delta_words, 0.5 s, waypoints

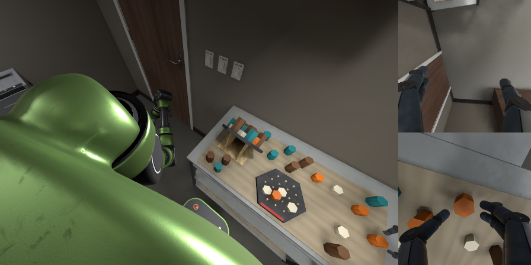R 843 765 -85, -1 100 0, -30 0 -95, 55, tips 0 -37 145, 12 36 146, -12 36 146. L -266 761 594, -6 97 23, -75 11 -66, 126, tips 0 75 145, 12 -74 147, -12 -74 147. Base. Camera 849, 0 84 54, 100 0 0

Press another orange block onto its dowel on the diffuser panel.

R left 2 down 33 away 2 cw 1 open 1t500500500i500501500m500501500 L right 0 B500500500
